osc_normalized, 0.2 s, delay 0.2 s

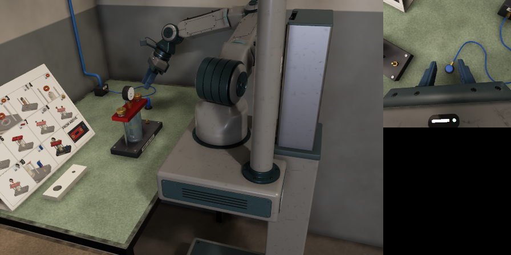R 463 -345 111, 47 31 -83, 56 -83 0, 42. Base. Camera -163 836 671, 30 -81 -50, -95 -32 -5

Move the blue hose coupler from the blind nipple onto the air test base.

[-0.002, -0.003, -0.029, 0.000, 0.000, 0.000, 0.23, 0.000, 0.000, 0.000]
